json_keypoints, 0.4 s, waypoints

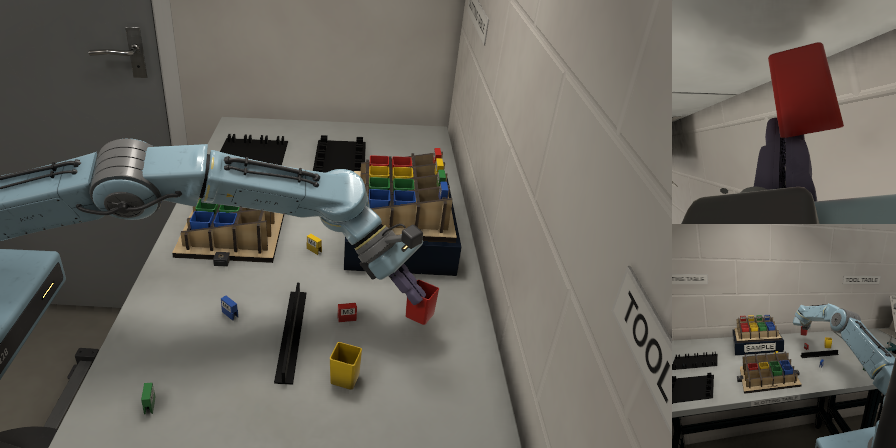R 891 -22 97, 65 -40 -64, 53 85 0, 2. Base. Camera 782 -785 731, -2 83 -55, 100 4 2
{"arm": {"points": [812.5, 26.2, 174.3, 885.1, -31.5, 97.4, 896.5, -13.1, 97.4]}, "base": [0.0, 0.0, 0.000]}

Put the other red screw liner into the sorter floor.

{"arm": {"points": [725.8, 140.1, 201.9, 782.1, 66.5, 124.9, 796.5, 80.4, 124.9]}, "base": [0.0, 0.1, 0.000]}
